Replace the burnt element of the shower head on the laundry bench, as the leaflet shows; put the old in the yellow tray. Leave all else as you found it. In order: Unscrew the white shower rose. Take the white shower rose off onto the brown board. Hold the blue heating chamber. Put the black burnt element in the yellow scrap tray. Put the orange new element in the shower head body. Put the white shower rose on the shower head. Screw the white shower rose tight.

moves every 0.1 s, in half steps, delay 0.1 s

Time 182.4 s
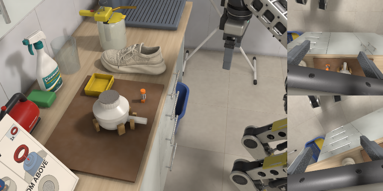C543 R571640488500600500455500411110e614618535 L557628429500600500455500411110e597607380

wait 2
R500502500 L500502500
Re498492508 Le499492494
Re497486514 Le498486489
Re496484516 Le499484487
Re494484515 Le499482487
Re494480515 Le497480485
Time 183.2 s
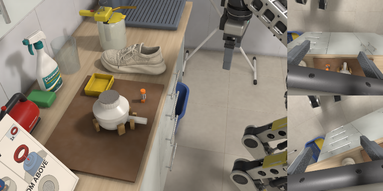C543 R571640488500600500455500411110e613615538 L557628429500600500455500411110e597604378

Re494478517 Le498478483
Re494476517 Le498474483
Re494474517 Le496474483
Re494476517 Le494474484
Re494476515 Le495474485
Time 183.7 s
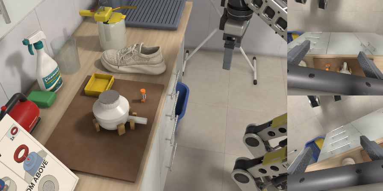C543 R571640488500600500455500411110e612608542 L557628429500600500455500411110e596597373

Re494476515 Le495474486
Re495476513 Le495474486
Re495476513 Le495474486
Re493476511 Le495474488
Re493476511 Le493474488
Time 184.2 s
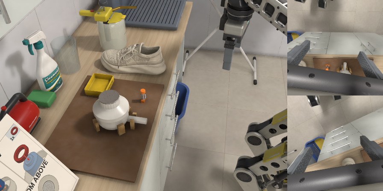C543 R571640488500600500455500411110e610601546 L557628429500600500455500411110e594590370

Re494478509 Le494476490
Re496482507 Le496480493
R500498500e497486505 L500498500e497486495
Re497490503 Le497490495
hold
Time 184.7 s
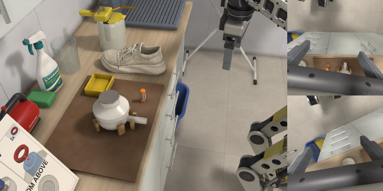C543 R571640488500600500455500411110e609597548 L557628429500600500455500411110e593585368

hold
hold
hold
B500500502
B500500510
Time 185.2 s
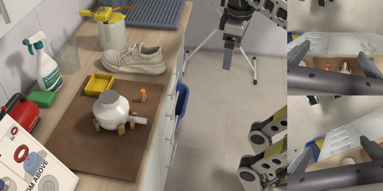C543 R571640487500600500455500411110e609597548 L557628429500600500455500411110e593585368

B500500523
B500500537
R501500498 L501500498 B500500549
L501500498 B500500559
R501500498 B500500567
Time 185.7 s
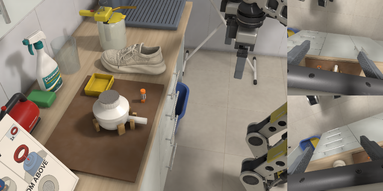C543 R568640475500600500469500405110e597597540 L563628415500600500469500405110e608585360

L501500498 B500500571
B500500573
B500500571
B500500567
B500500559
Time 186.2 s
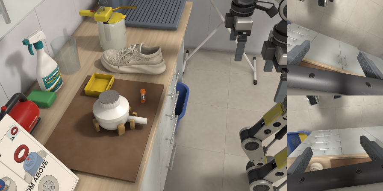C543 R568640452500600500496500400110e578597522 L579628393500600500496500400110e637585351

B500500549
B500500537
L499498501 B500500523
R499500501 B501500510
L499500501 B507500502
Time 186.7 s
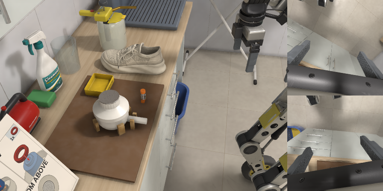C543 R570640441500600500508500400110e571597513 L588628385500600500508500400110e651585351

B518500501
B532500503
L494502500 B544500506
B553500507
B559501507
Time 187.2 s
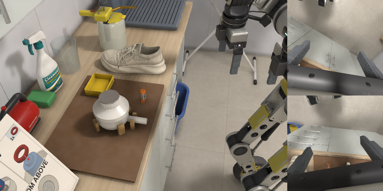C543 R552640439500600500509500400110e552597510 L571628382500600500509500400110e634585349

B562501507
B562500508
B559500508
B553500507
B544501505
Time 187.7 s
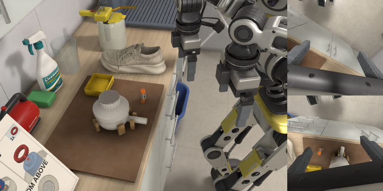C543 R519640433500600500512500401110e518597504 L540628377500600500512500401110e604585346

B533500504
B521500503
B509500501
hold
hold
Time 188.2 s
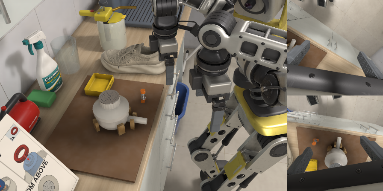C543 R510640431500600500513500401110e507597502 L531628375500600500513500401110e595585344

hold
R499500501
hold
hold
E498501
E482509
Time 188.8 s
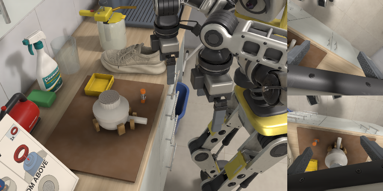C543 R510640431500600500513500401110e508597502 L531628375500600500513500401110e595585344

E454525
E419543
E391558
E376566
E377565
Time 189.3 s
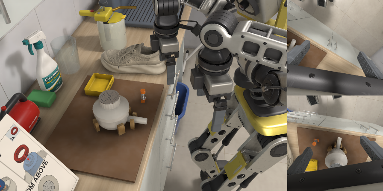C543 R510640431500600500513500401110e507597502 L531628375500600500513500401110e595585344

E394556
E426539
hold
hold
hold
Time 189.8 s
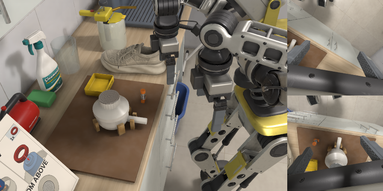C543 R510640431500600500513500401110e507597502 L531628375500600500513500401110e595585344

hold
hold
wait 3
L500500494502498502500
L500500486504496502500
L500500478506496504500
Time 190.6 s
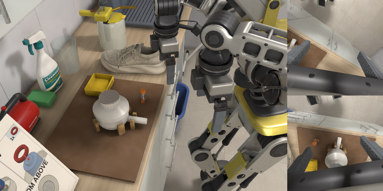C543 R510640431500600500513500401110e507597502 L531628373499600502515502401110e596586343

L500500470508494506500e518526482
L502502464510492508500e522534478
L502506458512490508500e522546472
L500512454516492508500e520558468
L498518454518492508500e516566468
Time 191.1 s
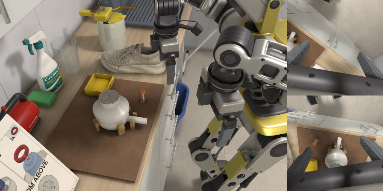C543 R510640431500600500513500401110e507597502 L531629364491599513521514403110e601598336

L494526456520494508500e510574466
L490534460520496508500
L482542466520500506500
L474548478520504504500e472590472
L466552492518508502500e456588476
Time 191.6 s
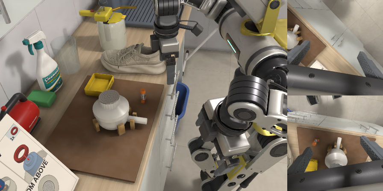C543 R510640431500600500513500401110e507597502 L527639354485594532521535408110e599620327

L456554506516514502500e442582480
Re500498500 L448552520514518500500e428576489
L440546534510522500500e414566495
L434536546504524498500e402552505
L430532555500522496500e398534513
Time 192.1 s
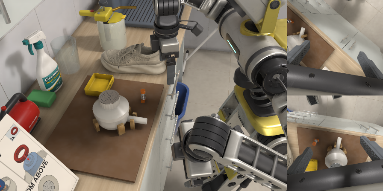C543 R510640431500600500513500401110e507597502 L512652361492589545505545411110e578639326

L428522561498518496500e402516519
L428514565494516496500e400500527
L432508565488514496500e404488533
L438502566482512498500e412476537
L444498562480510500500e420464539
